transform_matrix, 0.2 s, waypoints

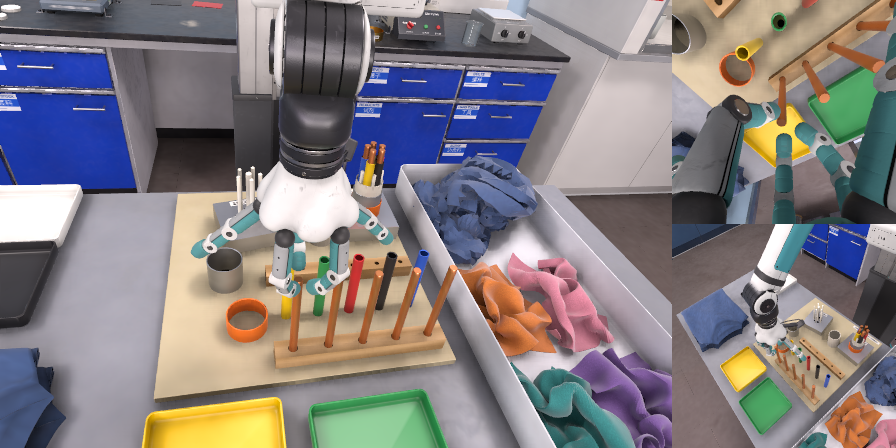R 655 -84 185, 0 0 -100, 100 1 0, 24, tips 0 -20 147, 113 -36 129, 12 16 147, -12 16 147, -112 -36 130. Camera 995 -156 548, -74 23 -63, 21 97 11
matrix: -0.008 1.000 0.002 0.655 1.000 0.008 -0.003 -0.084 -0.003 0.002 -1.000 0.185; gripper: 0.024; thumb: 0.000 -0.020 0.147; index: 0.113 -0.036 0.129; middle: 0.012 0.016 0.147; ring: -0.012 0.016 0.147; little: -0.112 -0.036 0.130

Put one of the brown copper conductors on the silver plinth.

matrix: -0.010 1.000 -0.001 0.653 1.000 0.010 -0.003 -0.084 -0.003 -0.001 -1.000 0.176; gripper: 0.023; middle: 0.011 0.016 0.147; ring: -0.011 0.016 0.147; little: -0.113 -0.037 0.129
